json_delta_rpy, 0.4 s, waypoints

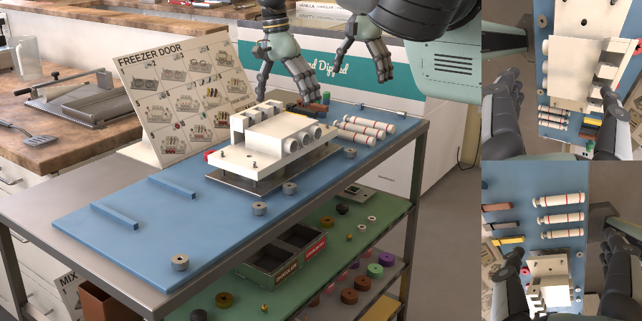R 432 -281 195, 0 1 -100, -100 2 0, 126, tips 0 -72 145, 23 73 147, 0 71 147, -23 73 147. L 473 -10 192, -16 1 -99, 99 3 -16, 126, tips 0 74 145, 23 -73 147, 0 -72 147, -23 -72 146. Base. Camera -231 930 566, 61 -67 -42, -75 -66 -4

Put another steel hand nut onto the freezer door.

{"right": {"position": {"x": -11.5, "y": 81.5, "z": -4.6}, "rotation": {"roll": -0.1, "pitch": 0.2, "yaw": -16.5}, "grip": 0.76, "thumb": {"thumb_x": 0.0, "thumb_y": 14.3, "thumb_z": 0.2}, "index": {"index_x": 0.0, "index_y": -15.8, "index_z": 0.1}, "middle": {"middle_x": 0.0, "middle_y": -16.8, "middle_z": 0.2}, "ring": {"ring_x": 0.0, "ring_y": -15.9, "ring_z": 0.2}}, "left": {"position": {"x": -19.0, "y": 74.0, "z": -9.7}, "rotation": {"roll": 2.6, "pitch": -2.1, "yaw": 27.2}, "grip": 0.78, "thumb": {"thumb_x": 0.0, "thumb_y": -15.1, "thumb_z": 0.2}, "index": {"index_x": 0.0, "index_y": 16.5, "index_z": 0.2}, "middle": {"middle_x": 0.0, "middle_y": 16.4, "middle_z": 0.2}, "ring": {"ring_x": 0.0, "ring_y": 16.1, "ring_z": 0.1}}, "base": {"forward": 0.0, "left": -0.1, "turn_left": 0.0}}
